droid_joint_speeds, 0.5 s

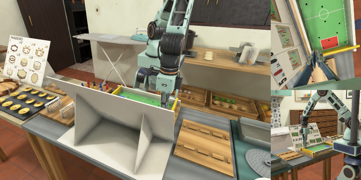R joints -46 37 -30 109 28 41 90, 461 179 902, 0 0 -100, -100 1 0, 4. Torso joints 379. Base. Camera 960 274 1296, -79 -36 -50, -42 91 1

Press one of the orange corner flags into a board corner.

[0.01, 0.03, 0.02, -0.01, 0.02, -0.02, -0.01, 1.00, 0.000, 0.000, 0.000, 0.000]
